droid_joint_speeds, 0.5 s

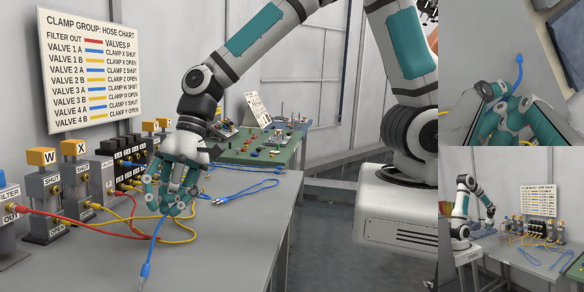R joints -25 15 117 38 38 -13, 491 307 141, 7 45 -89, 98 14 14, 15, tips 0 -11 147, -20 6 93, 16 22 146, -6 8 147, 12 3 124. Torso joints 670. Base. Camera 159 806 393, 40 -89 -22, -91 -41 1

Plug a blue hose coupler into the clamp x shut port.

[0.06, 0.12, 0.09, 0.19, -0.12, -0.28, 1.00, 0.000, 0.000, 0.000, 0.000, 0.000, 0.000, 0.000, 0.000, 0.000, 0.000, 0.000, 0.000, 0.000, 0.000, 0.000, 0.000, 0.000, 0.000, 0.000]
